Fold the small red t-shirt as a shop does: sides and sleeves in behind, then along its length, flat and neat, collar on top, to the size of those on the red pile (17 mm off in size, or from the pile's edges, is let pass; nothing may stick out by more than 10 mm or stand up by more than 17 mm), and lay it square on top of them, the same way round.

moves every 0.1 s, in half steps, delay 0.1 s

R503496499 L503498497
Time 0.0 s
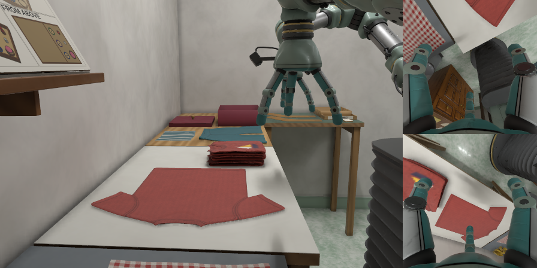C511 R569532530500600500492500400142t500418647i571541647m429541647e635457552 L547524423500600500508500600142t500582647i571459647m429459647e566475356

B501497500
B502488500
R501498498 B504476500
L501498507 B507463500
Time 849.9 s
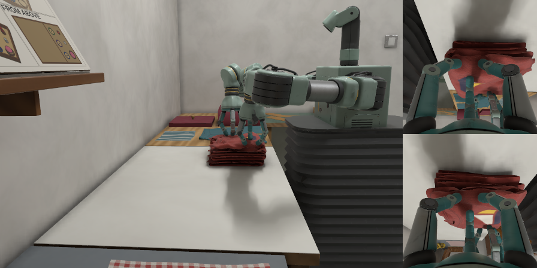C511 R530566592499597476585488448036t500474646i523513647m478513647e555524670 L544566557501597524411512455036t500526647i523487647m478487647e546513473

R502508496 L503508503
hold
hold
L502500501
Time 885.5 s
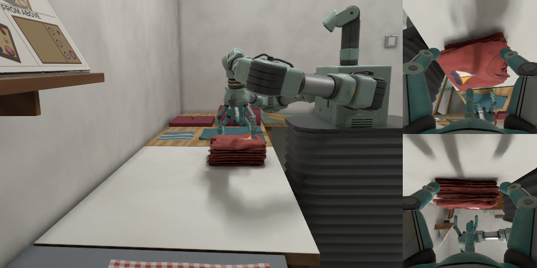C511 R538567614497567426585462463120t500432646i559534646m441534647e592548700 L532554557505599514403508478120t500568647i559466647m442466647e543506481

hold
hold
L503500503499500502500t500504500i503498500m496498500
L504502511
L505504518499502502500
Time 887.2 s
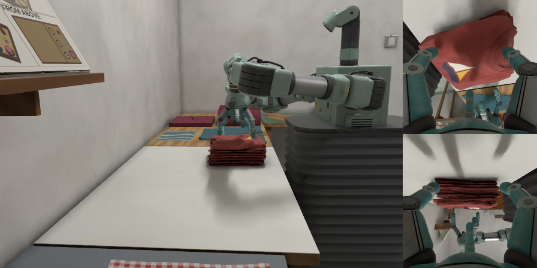C511 R538567614497567426585462463120t500432646i559534646m441534647e592548700 L534558570504599511401506484127t500572647i561464647m438464647e539508493

hold
hold
hold
hold
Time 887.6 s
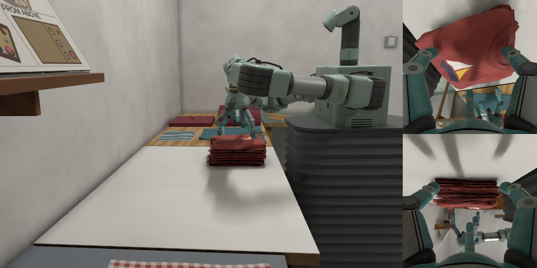C511 R538567614497567426585462463120t500432646i559534646m441534647e592548700 L534559571504599511401506485127t500572647i561464647m438464647e539508495

hold
L503500499
L503502499
L503506499
L503508499
L501508498
L503510499
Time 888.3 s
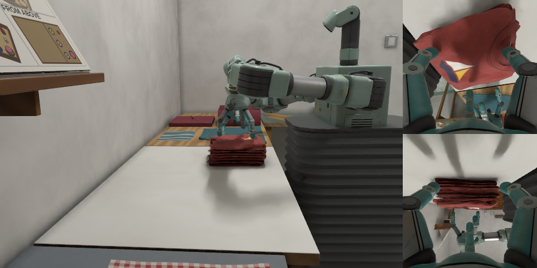C511 R538567614497567426585462463120t500432646i559534646m441534647e592548700 L534560572504599511401506485127t500572647i561464647m438464647e538509495

L503510499
L503512499
L503512499
L503512499
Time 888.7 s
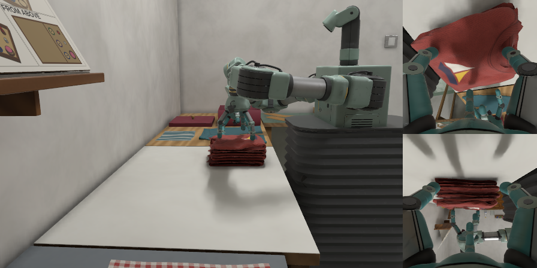C511 R538567614497567426585462463120t500432646i559534646m441534647e592548700 L534562572504599511401506485127t500572647i561464647m438464647e538511495

L502514501
L502514501
L502514501
L501512498
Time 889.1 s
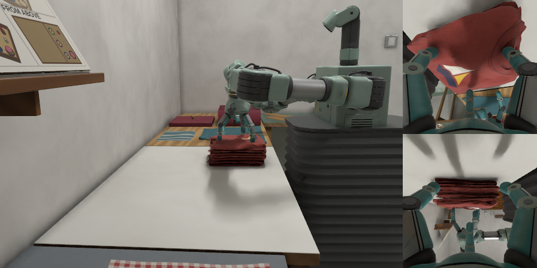C511 R538567614497567426585462463120t500432646i559534646m441534647e592548700 L534564572504599511401506485127t500572647i561464647m438464647e538512496

L501510498
L503510499
L503508499
L502508501i501500499
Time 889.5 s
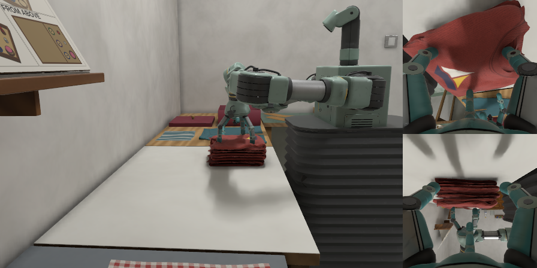C511 R538567614497567426585462463120t500432646i559534646m441534647e592548700 L534566572504599511401506485127t500572647i561464647m438464647e538514496

L502506501
L502504501
Li501500500
L503500499
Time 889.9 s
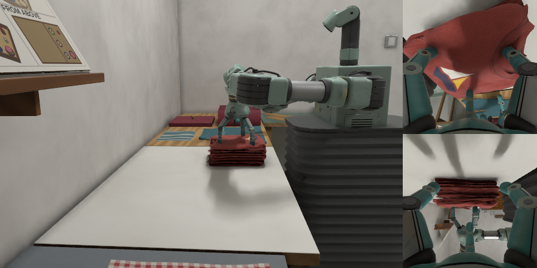C511 R538567614497567426585462463120t500432646i559534646m441534647e592548700 L534567573504599511401506485128t500572647i562464646m438464647e538515496

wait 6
Li499500501
hold
hold
L501500498502502501500
L501502498i499499500
hold
L501504498
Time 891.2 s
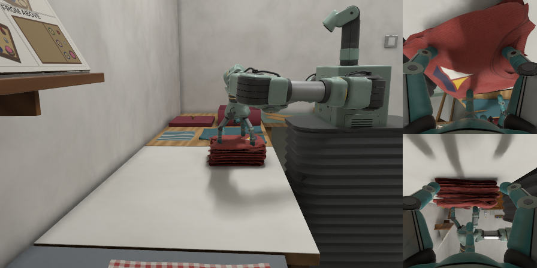C511 R538567614497567426585462463120t500432646i559534646m441534647e592548700 L534568573505599511401506486128t500572647i562464647m438464647e538515496

hold
L501504498
hold
L503504497
L503504497i499501501
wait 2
L501504498t500499499i499501500
hold
